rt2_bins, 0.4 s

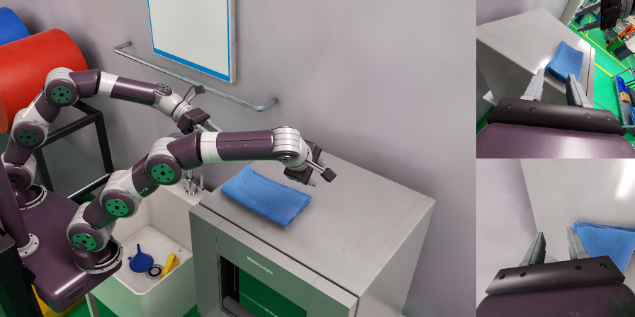R 479 -594 1541, 66 2 -75, -75 -9 -66, 43. L 460 -286 1517, 15 -91 -39, -91 -28 29, 44. Camera -392 -1087 2308, 61 53 -59, 65 -76 -1

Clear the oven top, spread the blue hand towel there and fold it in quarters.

0 128 127 132 128 126 128 138 127 132 131 132 120 125 136
